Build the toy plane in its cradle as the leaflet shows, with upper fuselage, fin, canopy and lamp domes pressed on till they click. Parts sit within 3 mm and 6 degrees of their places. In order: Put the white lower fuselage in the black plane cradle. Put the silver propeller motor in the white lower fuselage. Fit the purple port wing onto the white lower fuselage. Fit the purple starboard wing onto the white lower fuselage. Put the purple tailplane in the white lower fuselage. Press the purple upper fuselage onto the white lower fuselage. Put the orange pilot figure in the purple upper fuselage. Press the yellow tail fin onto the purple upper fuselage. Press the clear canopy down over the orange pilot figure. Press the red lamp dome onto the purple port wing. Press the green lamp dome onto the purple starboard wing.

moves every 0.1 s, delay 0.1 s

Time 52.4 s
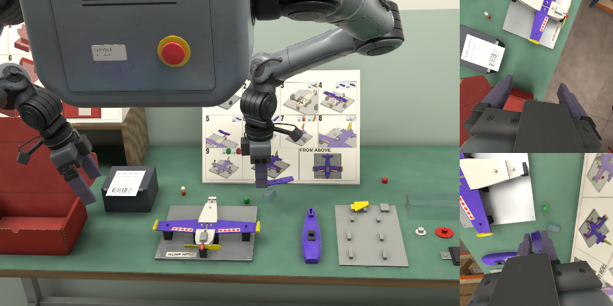C530 R505716578500600500504500600023e564610553 L414693543535593503507500400094e337620490

R450498498500509500500
R450501497500508500500
R452503498500508500500
R458509499500508500500
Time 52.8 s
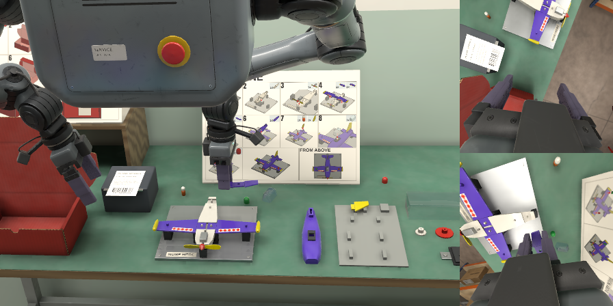C530 R482716577500600498517501599023e546616557 L414693543535593503507500400094e337620490

R467514499500507500500e466508502
R482513499
R495509501
R501506501
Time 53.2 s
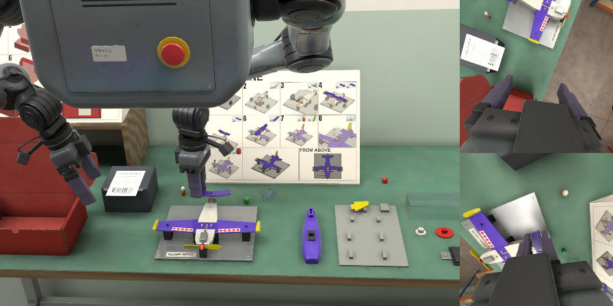C530 R468720576500600498526501596023e532619558 L414693543535594503507500400094e337620490

R500503500
hold
R500501500500501500500
hold
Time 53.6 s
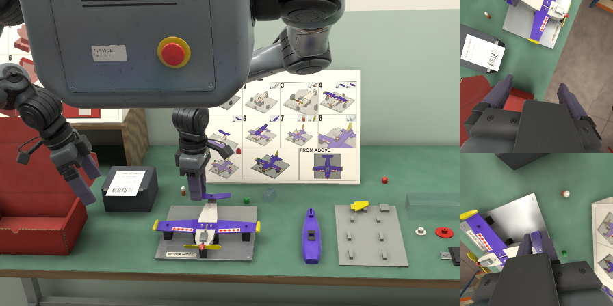C530 R468722576500600499526501596023e531620557 L414693543535593503507500400094e337620490

hold
hold
R500500500
R499501500
R499502500
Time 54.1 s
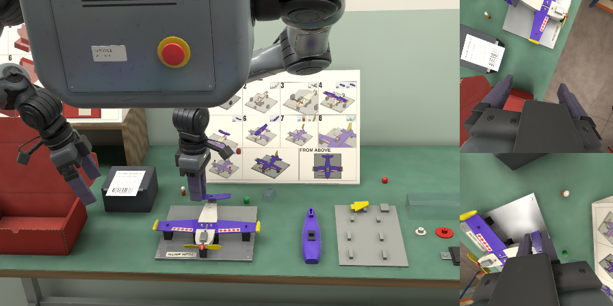C530 R468722576500600499527501596023e531620557 L414693543535593503507500400094e337620490

R500503500
R501504500501500501500
R500504499
R500504499
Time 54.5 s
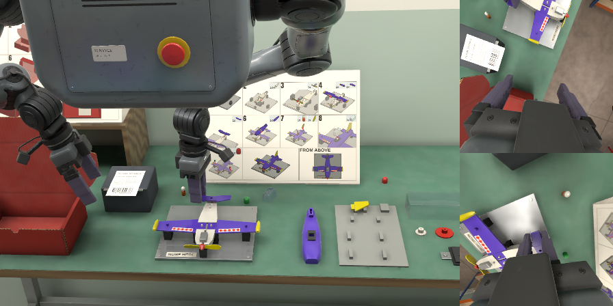C530 R468724576499600499527501596023e531621557 L414693543535593503507500400094e337620490

R500504500
R500504500
R500504500
hold
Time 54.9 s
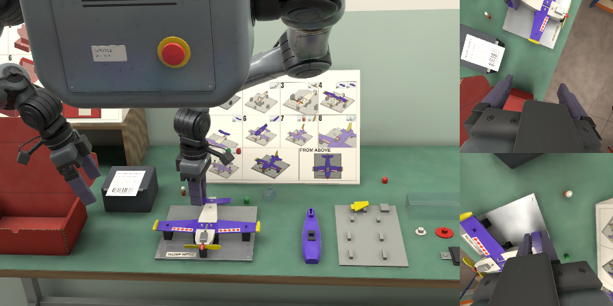C530 R468726576499600499527501596023e531621556 L414693543535593503507500400094e337620490

hold
hold
R500500500500500500514
R500500500500500500513
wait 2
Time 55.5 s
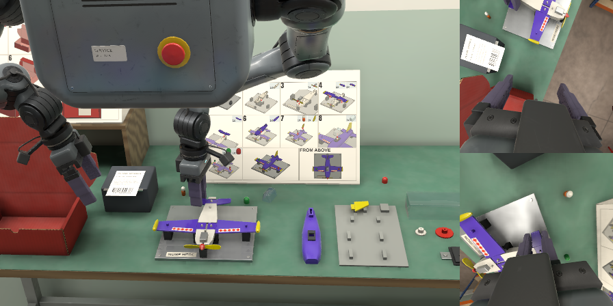C530 R468726576499600499527501596023e531622556 L414693543535593503507500400094e337620490

hold
hold
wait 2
R500489500
R502479500500499500524
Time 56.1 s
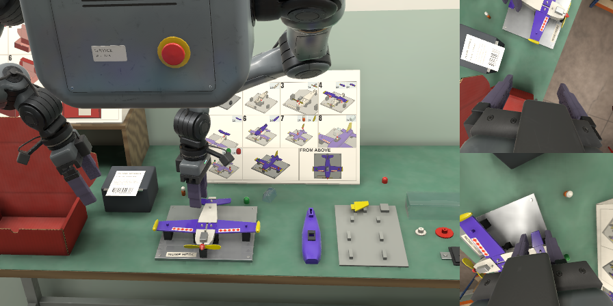C530 R468726576499600499527501596036e531622556 L414693543535593503507500400094e337620490

R508480498500494500500
R515485494499487499500
R526489487499479499500
R535492482500474500500
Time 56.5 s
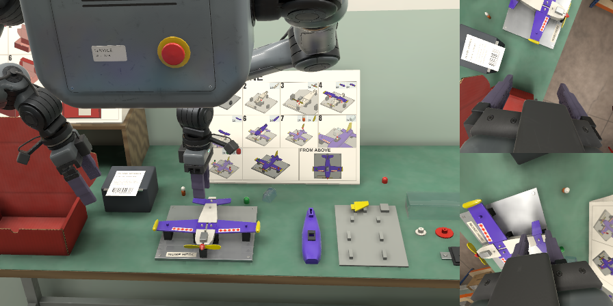C530 R471718574500600499517501599036e537618558 L414693543536593503507500400094e337620490

R541496478500471500500e541486496
R543498478500469500500e540484495
R543500479500469500500e540484492
R543501478500469500500
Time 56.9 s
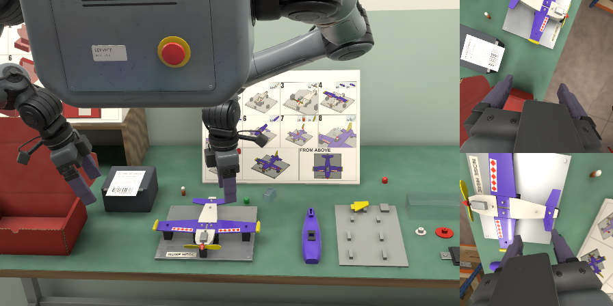C530 R489715566500600499473501596060e554612557 L414693543536593503507500400094e337620490

R543503477500469500500
R543505477500469500500
R543506479500469500500
R543508479500468500500
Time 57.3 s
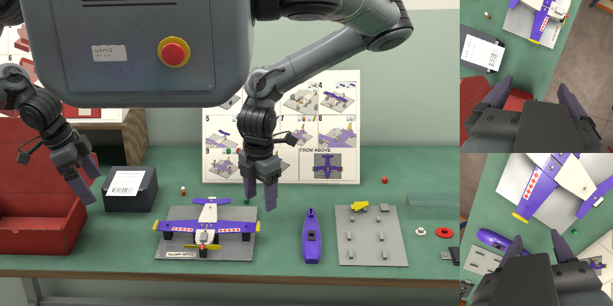C530 R508717557501600500431500573060e571606551 L414693543536593503507500400094e337620490

R543511479500468500500e527484483
R541513480500469500500e525489479
R535517484500472500500e522501473
R526520487500476500500e515509474
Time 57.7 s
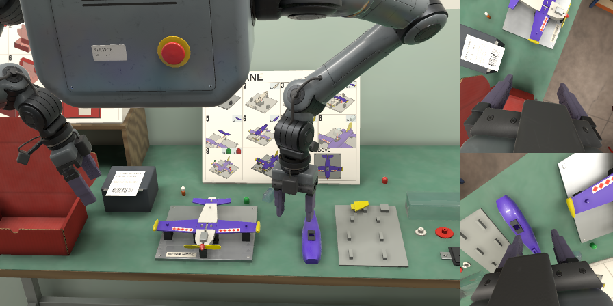C530 R527721548501600500405500532060e584600542 L414693543536593503507500400094e337620490

R514513493500485500500e508506485
R504504498
hold
hold
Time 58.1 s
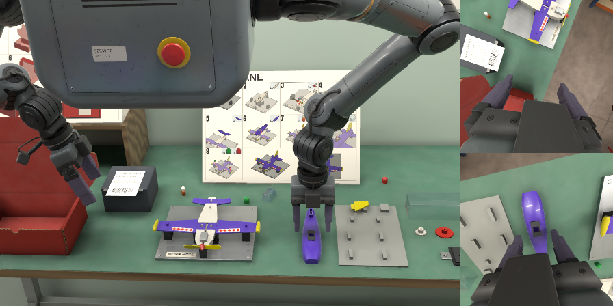C530 R535727545501600500400501509060e588602536 L414693543535593503507500400094e337620490

R499509500
R498517500
R497516500
R499511500
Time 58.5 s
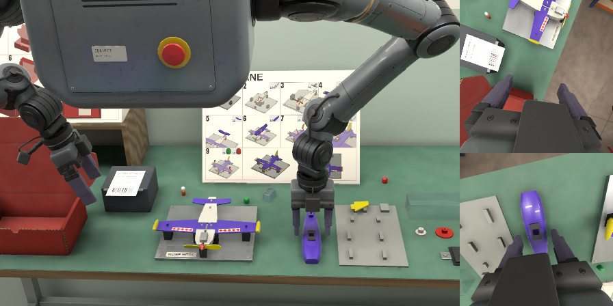C530 R534731545501600500400501509060e586605536 L414693543535593503507500400094e337620490

R501507501
R501505501
R500503500
hold
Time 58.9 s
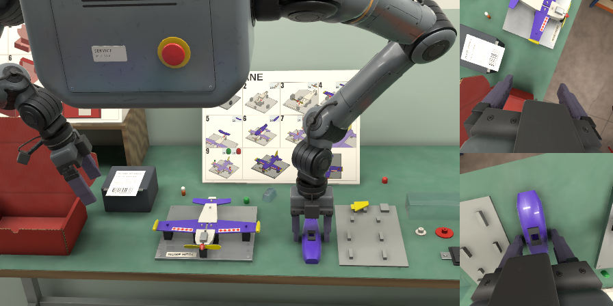C530 R534734545501600500400501509060e585607536 L414693543535593503507500400094e337620490

hold
R500500500500500500467
hold
hold
hold
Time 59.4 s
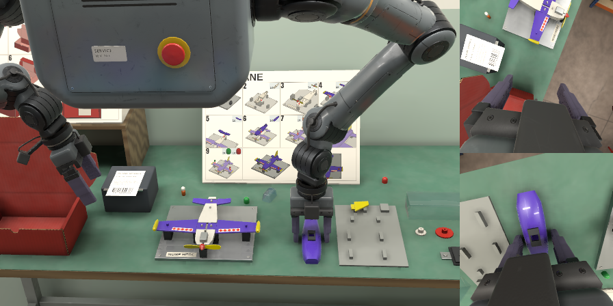C530 R534735545501600500400501509056e585607536 L414693543535593503507500400094e337620490

hold
hold
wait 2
R500488500
R499477500
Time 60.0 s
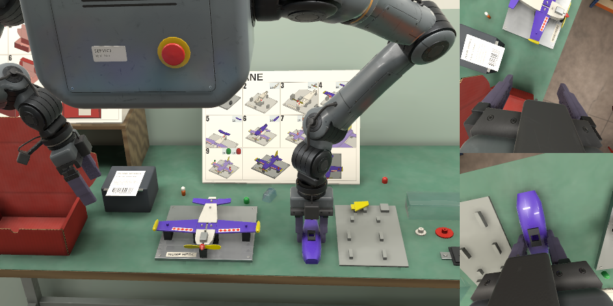C530 R534735545501600500400501509043e585607536 L414693543535593503507500400094e337620490

R496476501
R489479502
R476480504
R465480506e483501521
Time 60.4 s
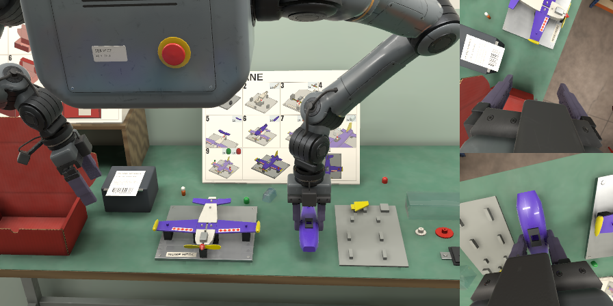C530 R532725545500600500400500509043e588603536 L414693543536593503507500400094e337620490

R458483507
R455486508
R453490507
R453492508
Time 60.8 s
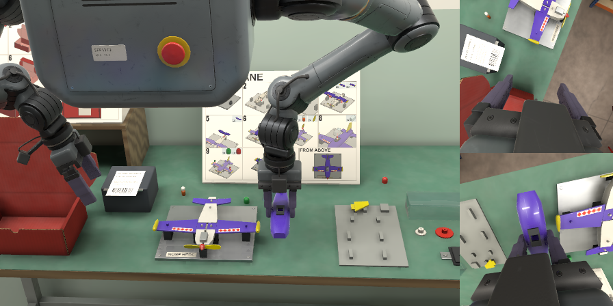C530 R514717548501600500400501509043e577605546 L414693543535593503507500400094e337620490

R453494508
R452496508e456510522
R451499508
R453502509
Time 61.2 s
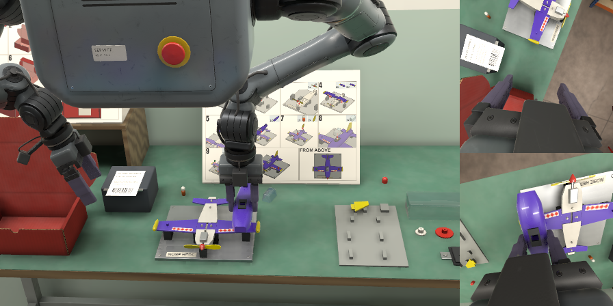C530 R493714551501600500400501509043e559610556 L414693543535594503507500400094e337620490

R460509507
R470514505
R483513502
R495509501
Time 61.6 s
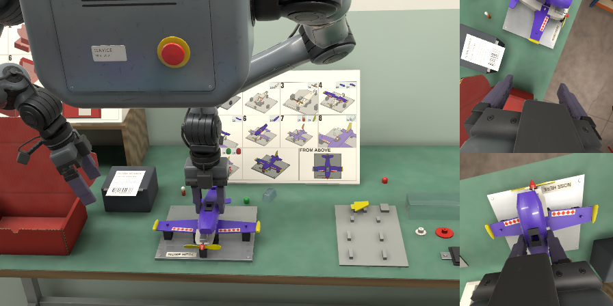C530 R475718553501600500400501509043e541616559 L414693543535594503507500400094e337620490

R501506500
R501503499
hold
R500500500500499500500
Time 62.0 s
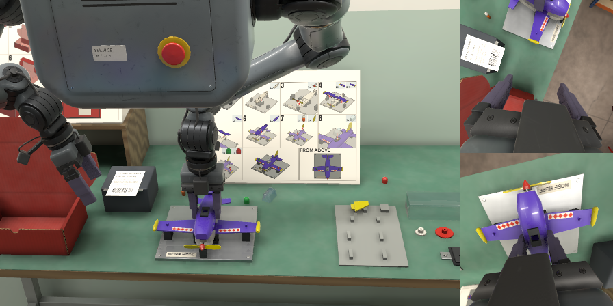C530 R474721553501600500400501509043e540617558 L414693543535593503507500400094e337620490

hold
hold
hold
R500501499
hold
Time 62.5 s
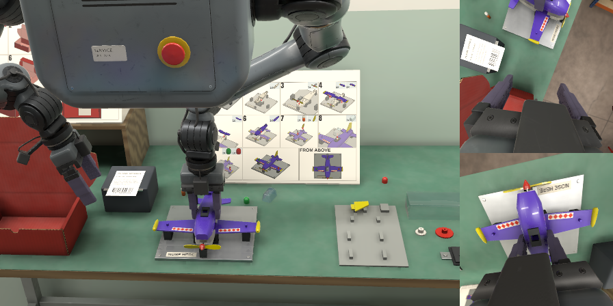C530 R474721553501600500400501509043e540617558 L414693543535593503507500400094e337620490

R500502500
R500502500
R500502500
R501502500
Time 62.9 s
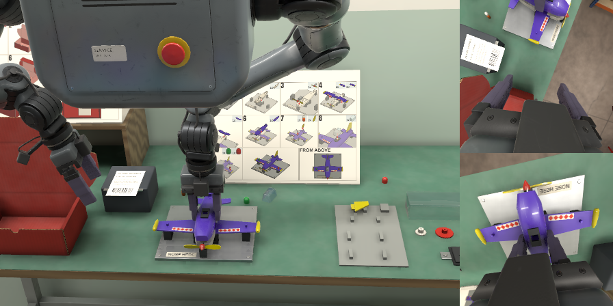C530 R474722553501600500400501508043e539617558 L414693543535593503507500400094e337620490

R501502500
hold
hold
hold
R499502500
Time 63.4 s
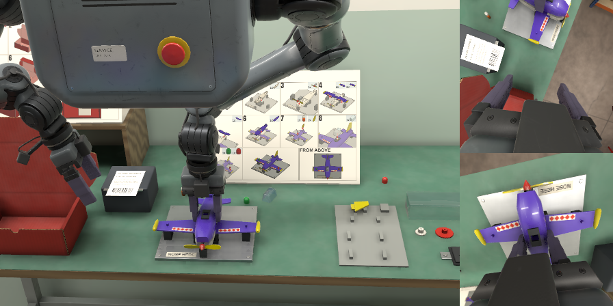C530 R474723553501600500400501509043e540618558 L414693543535593503507500400094e337620490

R499503500
R500503500
R500503500
R500503500
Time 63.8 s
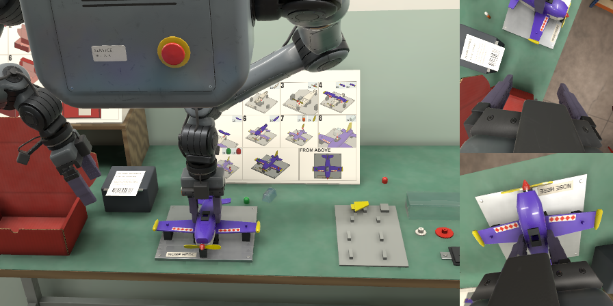C530 R474724553501600500400501509043e539618557 L414693543535593503507500400094e337620490

R500503500
R500504500
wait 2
R500502500
R500501500500501500514
R500501500500501500513
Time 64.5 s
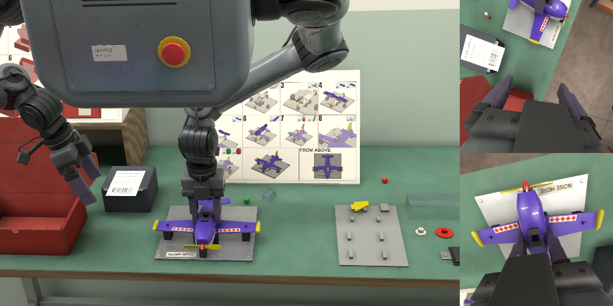C530 R474724553501600500400501508043e539619557 L414693543535593503507500400094e337620490

hold
hold
hold
R500500500
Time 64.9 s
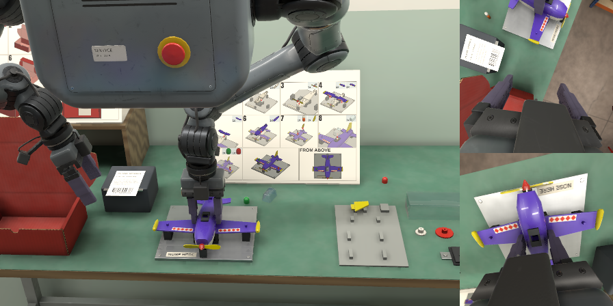C530 R474724553501600500400501509054e539619557 L414693543535593503507500400094e337620490

hold
hold
hold
R500487500 L499483505500501502460e489489523
R501476500500500500538 L498467510500502503460e482480543
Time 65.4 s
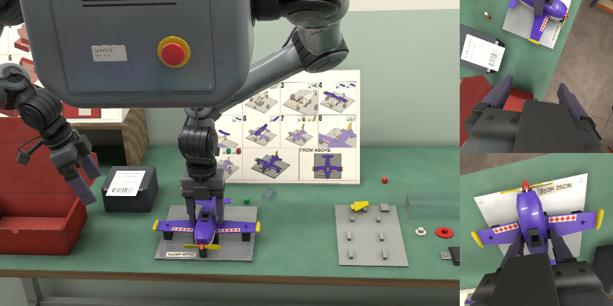C530 R474724553501600500400501509056e539619557 L414692543535594502507500400094e337620490

R502478503500503501500 L501470516500502503460e496496540
R505485500498507501500 L510481517499501503500e509510539
R507487498498509500500 L516485517499501503460e507502549
R509487500498510500500 L514487521500502503462e503489555
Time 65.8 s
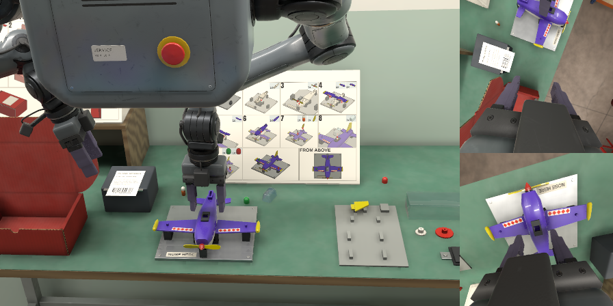C530 R475715553500600499401500516058e543615559 L416680550531595501505500400058e334618507

R514486501497514501500 L513491522500502503500e505487554
R521486500496516501500 L518495521500501502500e510488551
R524486500496517501500 L521496522499501502500e515489549
R530485500495521502500 L523498527500502503500e523490551
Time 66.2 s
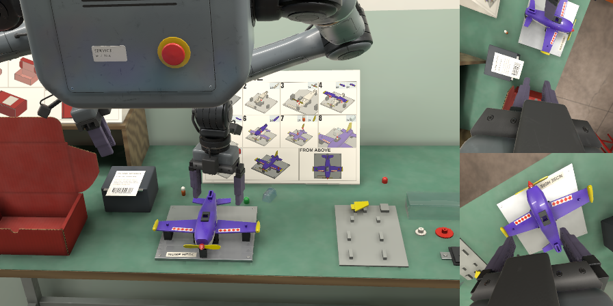C530 R482708553498600494407500537094e551613558 L423677560527596501503500400027e336613531

R539484501495527503500 L528502532500502504500e531491553
R546485503495530504500 L533508533500502504500e538492550
R548486503495531505500 L534512534500503505500e541490547
R548488503495531506500 L532518533500503505500e542489542
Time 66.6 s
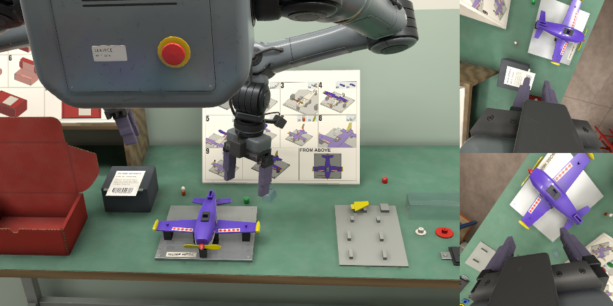C530 R500701555489599490431500572094e572608549 L435679574521598499500500400027e349609554

R549490504496531507500 L531523532500502504500e542487536
R550493504497532507500 L528528529501502504500e542487530
R550495505498532507500 L525533527501502505500e543492524
R546502506499531507500 L521538523501502505500e542503515
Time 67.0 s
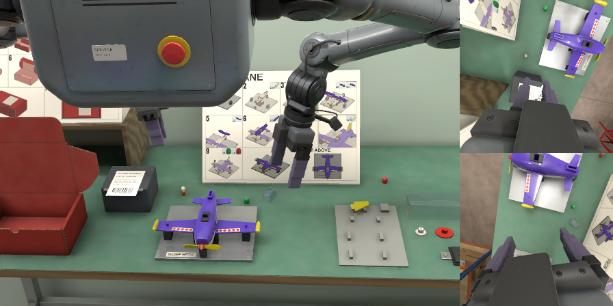C530 R522697557475596493474500597094e594598529 L448691588513599499496499400027e368603571

R541510506500529507500 L519541520501503504500e540512507
R527510503500519505500 L514544516501503504500
R510504501500507502500 L511547512501502504500
L506546507501502504500
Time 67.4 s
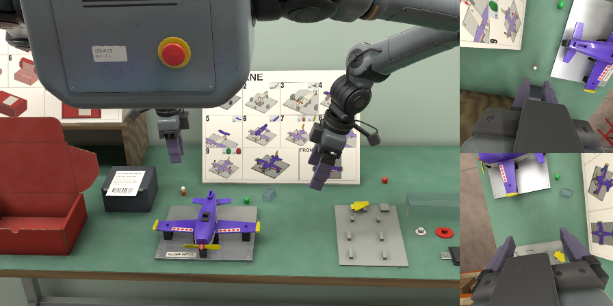C530 R537700559466594503509500600094e603592512 L456710597506600499492500400027e387607576

R499500501 L502542502501502504500
L500528499
R500500500 L500511498
L499502500500500500500
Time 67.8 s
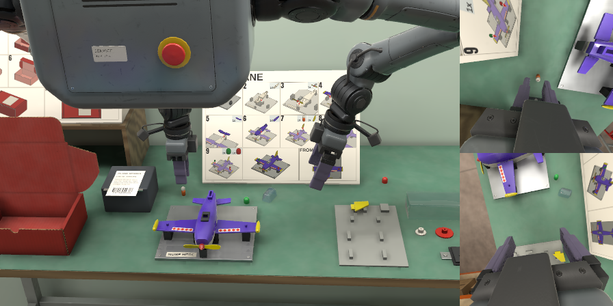C530 R537700559466594503509500600094e603592512 L457725598502600500490500401027e399614573

hold
hold
hold
hold
L500508497
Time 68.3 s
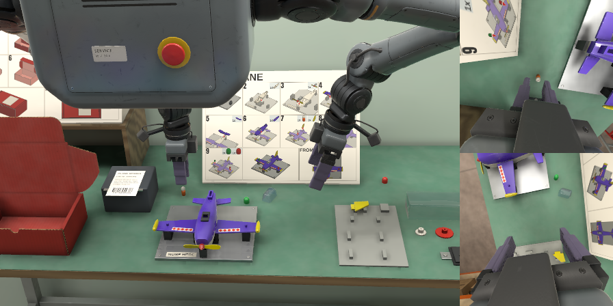C530 R537700559466594503509500600094e603592512 L456725598501600499490500401027e399615573

L500516495
L500516495
L500511499
L500506501
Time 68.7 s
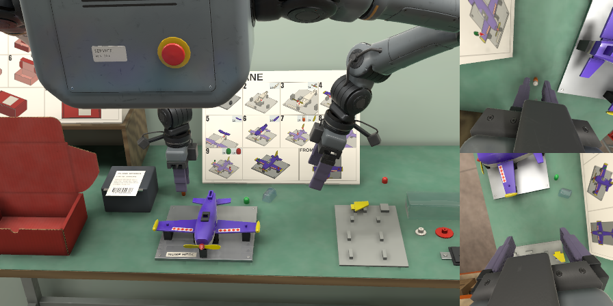C530 R537700559466594503509500600094e603592512 L456730597501600499490499401027e401617571

L500504500
hold
hold
L500500500500500500472
